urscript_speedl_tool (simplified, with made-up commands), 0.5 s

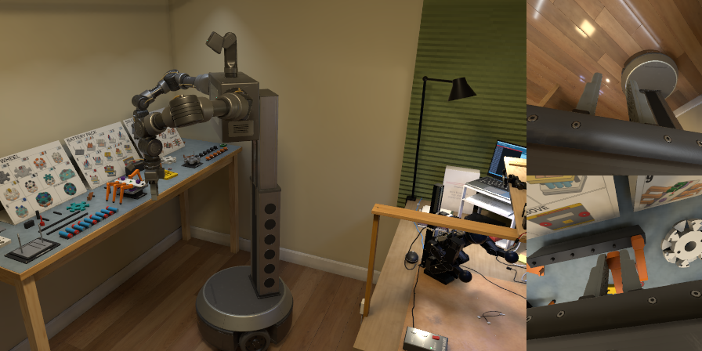R -710 782 2441, -1 100 0, 42 0 91, 17. L -434 700 1578, 0 100 0, -9 0 100, 34. Base. Camera 900, 0 36 93, 100 0 0

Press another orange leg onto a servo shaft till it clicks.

right: speedl(in_tool([-0.106, -0.164, -0.123, 0.00, -0.01, -0.71]), a=5)
right: rq_move(255)
left: speedl(in_tool([0.000, 0.000, 0.000, 0.00, 0.00, 0.00]), a=5)
left: rq_move(176)
set_base([0.000, 0.000, 0.000])
